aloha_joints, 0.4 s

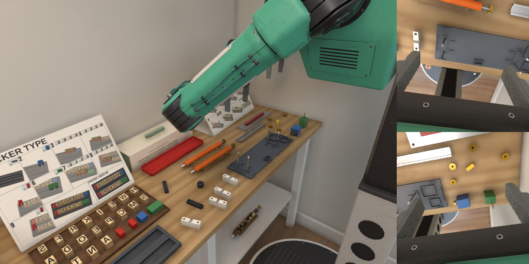R joints 9 38 -3 113 43 -115 18, 472 -404 285, 0 0 -100, 0 -100 0, 110. L joints 45 17 -72 111 50 -106 81, 424 -8 270, 0 0 -100, 0 -100 0, 110. Torso joints 902. Base. Camera -131 801 694, 60 -63 -49, -74 -67 -5
[0.790, 0.290, -1.251, 1.931, 0.870, -1.842, 1.417, 1.00, 0.159, 0.665, -0.056, 1.973, 0.747, -2.001, 0.315, 1.00, 0.902, 0.000, 0.000, 0.000]

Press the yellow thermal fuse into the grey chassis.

[0.793, 0.290, -1.249, 1.936, 0.875, -1.848, 1.420, 1.00, 0.161, 0.666, -0.054, 1.978, 0.750, -2.008, 0.319, 1.00, 0.856, 0.000, 0.000, 0.000]
